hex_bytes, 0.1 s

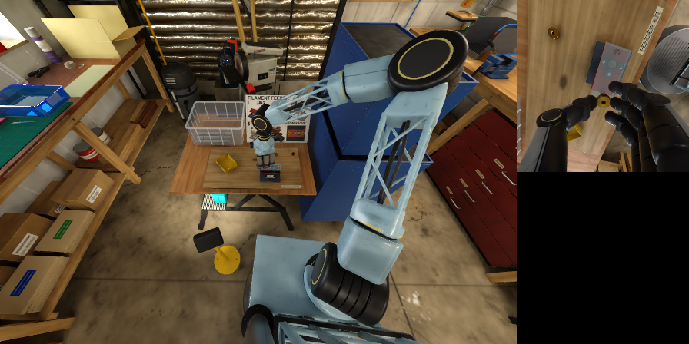R 24 722 575, 0 100 0, 24 0 -97, 20, tips 0 -21 176, 30 18 178, 0 22 178, -30 15 177. Camera 871, 0 82 57, 100 0 0

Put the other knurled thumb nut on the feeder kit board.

7F68047EF800800800F7880080080080080D7FD800800800800800800
